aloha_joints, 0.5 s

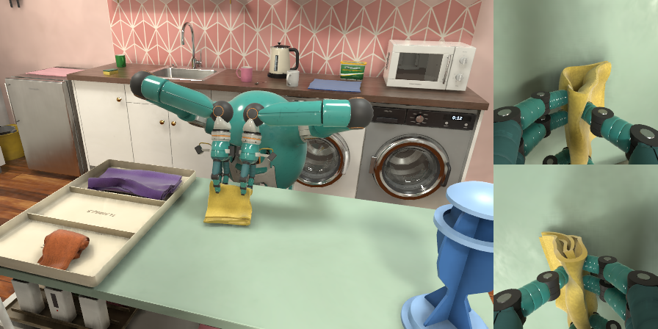R joints 153 51 -96 112 -84 72 88, 503 2 881, 36 7 -93, -93 -6 -36, 6, tips 0 -12 144, 12 11 145, -12 12 145. L joints 143 65 -86 122 -88 82 94, 491 80 879, 37 -3 -93, 93 9 36, 7, tips 0 11 143, 12 -14 145, -12 -14 145. Torso joints 278. Base. Camera 1433 367 1408, -88 -26 -41, -29 96 1
[2.504, 1.126, -1.498, 2.138, -1.542, 1.429, 1.647, 0.06, 0.000, 0.011, 0.143, 0.012, -0.014, 0.145, -0.012, -0.014, 0.145, 2.668, 0.892, -1.677, 1.950, -1.458, 1.258, 1.537, 0.05, 0.000, -0.012, 0.144, 0.012, 0.011, 0.145, -0.012, 0.012, 0.145, 0.278, 0.000, 0.000, 0.000]

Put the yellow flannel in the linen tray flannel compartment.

[2.543, 1.138, -1.474, 2.085, -1.604, 1.438, 1.551, 0.00, 0.000, -0.008, 0.133, 0.012, 0.004, 0.138, -0.012, 0.004, 0.138, 2.668, 0.885, -1.613, 1.898, -1.560, 1.344, 1.583, 0.00, 0.000, 0.008, 0.133, 0.012, -0.005, 0.138, -0.012, -0.005, 0.138, 0.279, 0.000, 0.000, 0.000]
